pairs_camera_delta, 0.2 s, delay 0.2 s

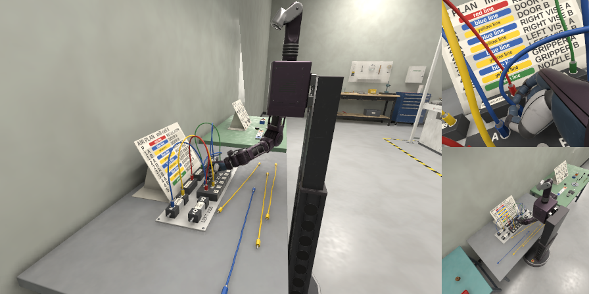R -78 137 1057, -62 66 -41, -70 -24 67, 0, tips 15 30 91, 16 45 92, 6 38 53, -9 37 46, -19 35 42. Base. Camera 541, 2 -95 -31

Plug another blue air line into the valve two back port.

position x=+4 y=-1 z=+3 rotation rx=+0.1 ry=+0.0 rz=-0.1 thumb thumb_x=+2 thumb_y=+13 thumb_z=-7 index index_x=+2 index_y=-12 index_z=-7 middle middle_x=+0 middle_y=+0 middle_z=+0 ring ring_x=+0 ring_y=+0 ring_z=+0 little little_x=+0 little_y=+0 little_z=+1 | base forward=+0 left=+0 turn_left=+0.0
